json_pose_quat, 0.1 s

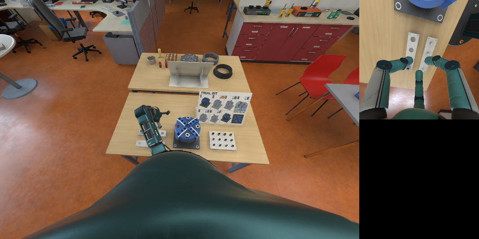R 526 115 233, -1 0 -100, -90 44 1, 31, tips 0 -24 152, 20 12 152, -21 12 152. Camera 98 -7 964, 53 -5 -85, -9 -100 0
{"arm": {"position": [0.526, 0.115, 0.233], "rotation": [0.004, 0.527, -0.850, -0.001], "gripper": 0.031, "thumb": [0.000, -0.024, 0.152], "index": [0.020, 0.012, 0.152], "middle": [-0.021, 0.012, 0.152]}}

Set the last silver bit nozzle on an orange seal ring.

{"arm": {"position": [0.541, 0.155, 0.234], "rotation": [0.000, 0.599, -0.801, 0.002], "index": [0.021, 0.012, 0.152]}}
